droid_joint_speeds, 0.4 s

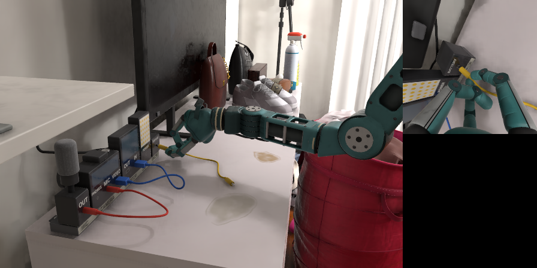R joints 55 19 73 85 -23 95, 498 -453 39, 65 -41 -64, -54 35 -77, 16, tips 0 29 104, 9 5 148, -9 5 148. Torso joints 617. Base. Camera 688 456 405, -28 -90 -33, -96 30 0

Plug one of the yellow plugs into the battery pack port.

[-0.02, 0.04, 0.13, -0.88, -0.07, 0.87, 0.99, 0.000, 0.000, 0.000, 0.000, 0.000, 0.000, 0.000, 0.000, 0.000, 0.000, 0.000, 0.000, 0.000]
